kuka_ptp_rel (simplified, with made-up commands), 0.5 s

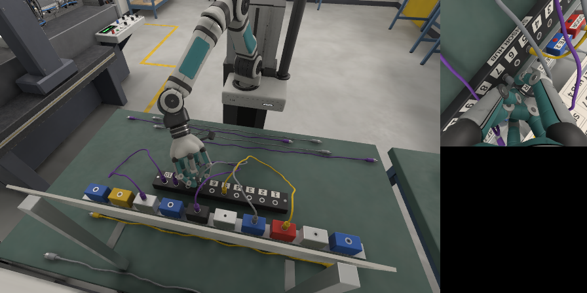R joints 17 27 94 50 47 -47, 724 -59 65, 50 43 -75, 86 -15 49, 26, tips 0 23 109, 15 -5 145, -16 -18 82, -9 13 145, -23 -8 146. Torso joints 510. Base. Camera 1047 88 619, -65 -15 -75, -22 97 0

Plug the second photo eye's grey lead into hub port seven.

PTP_REL {A1 1.45, A2 -2.28, A3 1.89, A4 -0.80, A5 1.11, A6 -0.74}
GRIP(26.2)
SET_index({index_x 0.8, index_y -0.3, index_z 1.5})
SET_ring({ring_x 0.3, ring_y -0.7, ring_z 1.1})
